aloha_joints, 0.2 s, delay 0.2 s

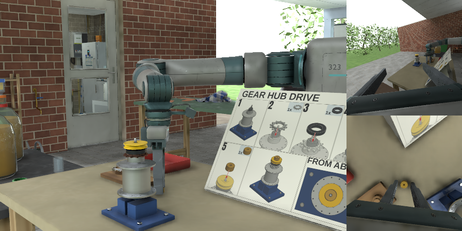R joints 88 65 -93 109 -93 85 -76, 549 -408 16, 0 0 -100, 87 49 0, 45. L joints 44 42 7 87 -67 87 -42, 652 355 302, 35 -93 -10, -93 -35 4, 128. Torso joints 601. Base. Camera 1398 176 333, -84 -53 -12, -53 85 -1
[0.759, 0.733, 0.128, 1.513, -1.166, 1.526, -0.733, 1.00, 1.531, 1.137, -1.628, 1.894, -1.621, 1.487, -1.326, 0.36, 0.601, 0.000, 0.000, 0.000]

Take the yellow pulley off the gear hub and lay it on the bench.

[0.759, 0.733, 0.128, 1.514, -1.166, 1.526, -0.732, 1.00, 1.590, 1.150, -1.585, 1.906, -1.571, 1.554, -1.211, 0.36, 0.602, 0.000, 0.000, 0.000]
